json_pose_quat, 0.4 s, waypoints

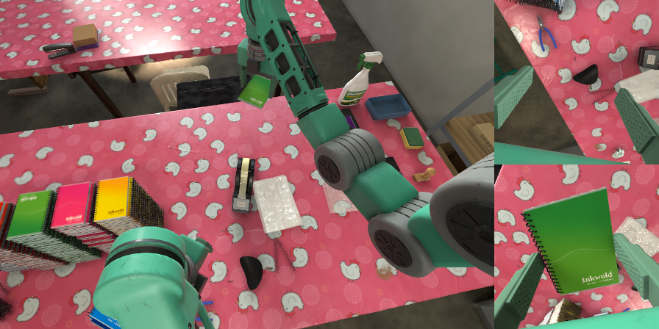R 427 -546 1089, 0 1 -100, -100 3 0, 86. L 329 -13 1090, 0 0 -100, 0 -100 0, 104. Base. Camera 227 -57 1605, 20 -41 -89, -90 -44 0
{"right": {"position": [0.427, -0.546, 1.089], "rotation": [0.002, -0.698, 0.716, 0.002], "gripper": 0.086}, "left": {"position": [0.329, -0.013, 1.090], "rotation": [0.001, -1.000, 0.000, 0.001], "gripper": 0.104}, "base": [0.000, 0.000, 0.000]}

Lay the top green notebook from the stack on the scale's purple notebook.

{"right": {"position": [0.428, -0.545, 1.089], "rotation": [0.001, -0.698, 0.716, 0.002], "gripper": 0.081}, "left": {"position": [0.330, -0.011, 1.090], "rotation": [0.000, -1.000, 0.000, 0.000]}, "base": [-0.042, -0.028, -0.120]}
